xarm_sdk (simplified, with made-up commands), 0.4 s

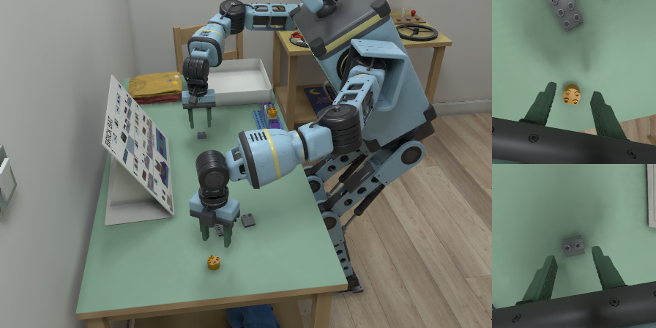R 553 -3 54, 0 0 -100, 100 0 0, 49. L 538 594 69, 0 -1 -100, -87 49 -1, 48. Base. Camera 559 1457 893, -9 -81 -57, -99 12 -1
right.set_servo_cartesian([553.1, -3.1, 53.8, -179.9, -0.2, 90.3])
right.set_gripper_position(377)
left.set_servo_cartesian([538.0, 594.0, 69.4, -179.6, -0.4, -119.5])
left.set_gripper_position(374)
base.move(0.0, 0.0, 0.0)

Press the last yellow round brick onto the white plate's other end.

right.set_servo_cartesian([553.4, -3.4, 54.1, -179.9, -0.3, 90.3])
left.set_servo_cartesian([550.9, 618.9, 53.6, -179.6, 0.2, -122.1])
base.move(0.0, 0.1, 0.0)
